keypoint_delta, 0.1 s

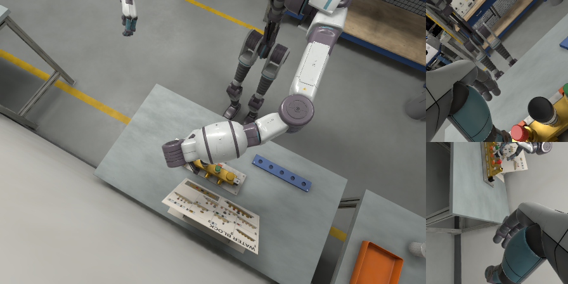R -421 951 900, -47 87 -17, 35 1 -94, 48, tips 22 24 153, 30 92 155, 6 92 154. L -61 1028 303, -12 99 7, -59 -2 -81, 74, tips 21 -11 153, 34 -105 154, 9 -106 154. Camera 1219, 2 95 30, 100 -2 0

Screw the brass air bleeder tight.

R500500501499501500499501500t500500500i500500500 L558494494497499492466496520t500500500i500500500m500500500
